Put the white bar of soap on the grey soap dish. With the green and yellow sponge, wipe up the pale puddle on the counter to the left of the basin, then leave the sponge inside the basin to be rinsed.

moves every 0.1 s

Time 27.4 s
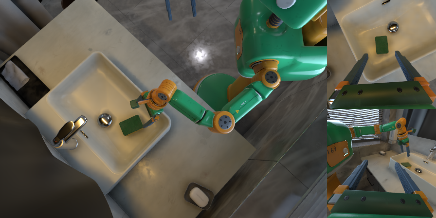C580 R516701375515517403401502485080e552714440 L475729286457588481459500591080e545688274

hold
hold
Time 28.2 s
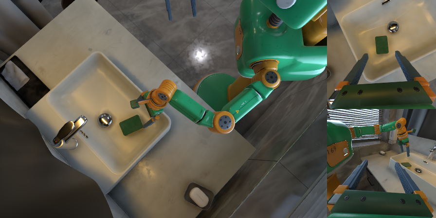C580 R516701375515517403401501485080e552714440 L475729286457588481459500591080e545688274

hold
hold
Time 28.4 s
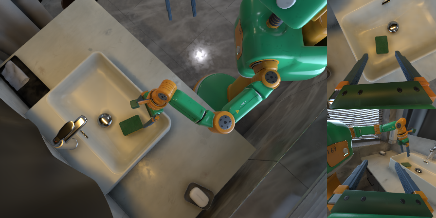C580 R516701375515517403401501485080e552714440 L475729286457588481459500591080e545688274

hold
hold
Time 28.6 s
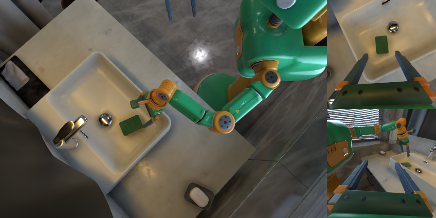C580 R516701375515517403401501485080e552714440 L475729286457588481459500591080e545688274

hold
hold
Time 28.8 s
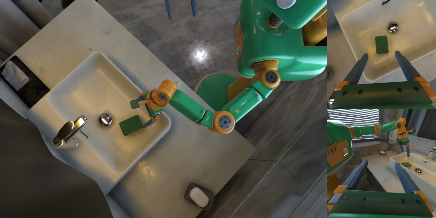C580 R516701375515517403401501485080e552714440 L475729286457588481459500591080e545688274

done
